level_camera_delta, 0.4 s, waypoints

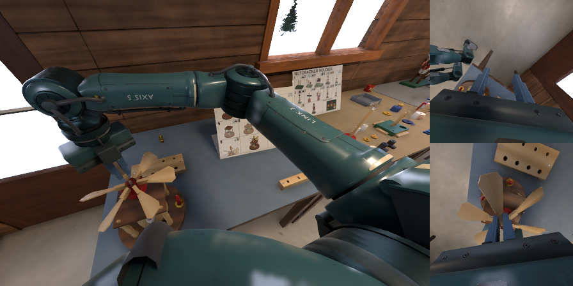R -237 303 214, -2 100 1, 64 1 77, 8. L -543 264 36, 1 100 0, -73 0 68, 51. Base. Head -20 43. Camera 549, 0 69 73, 100 0 0

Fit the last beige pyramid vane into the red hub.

R499513502501499498498 L500501500500501500500 B500500500 E499500
